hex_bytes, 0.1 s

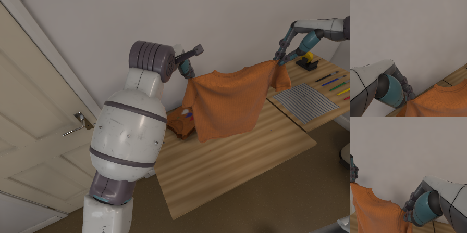R 296 393 529, -48 88 7, -31 -24 92, 0, tips 20 48 154, 31 63 155, 6 59 152. L -14 395 509, 33 92 22, 17 18 -97, 0, tips 17 -61 149, 30 -56 153, 8 -67 158. Base. Camera 1734, -13 77 63, 99 16 0

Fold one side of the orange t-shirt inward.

87A76181B7D9809827FFF8008008008008008008008008007A77DD7F17D5813870FFF800800800800800800800800800800800800
